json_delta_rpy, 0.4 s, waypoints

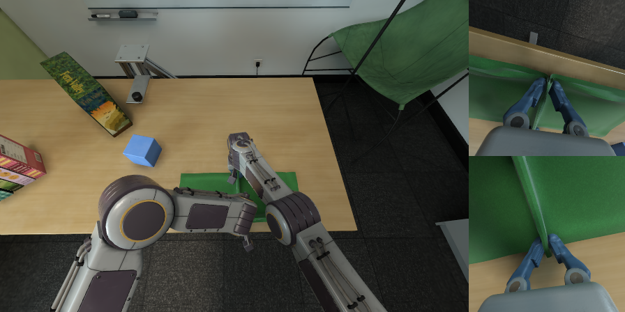R 475 -14 763, -20 0 -98, -1 100 1, 3. L 316 -17 764, 6 -1 -100, 0 100 -1, 5. Base. Head 0 63. Camera 223 0 1415, 45 0 -89, 0 -100 0

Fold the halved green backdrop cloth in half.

{"right": {"position": {"x": 0.6, "y": -0.9, "z": 15.7}, "rotation": {"roll": -0.1, "pitch": 0.1, "yaw": 0.0}, "grip": 0.00}, "left": {"position": {"x": 0.5, "y": 0.5, "z": 14.5}, "rotation": {"roll": 0.0, "pitch": 0.0, "yaw": 0.5}, "grip": 0.00}, "base": {"forward": 0.1, "left": 0.1, "turn_left": 0.0}, "head": {"pan": -0.1, "tilt": -0.1}}
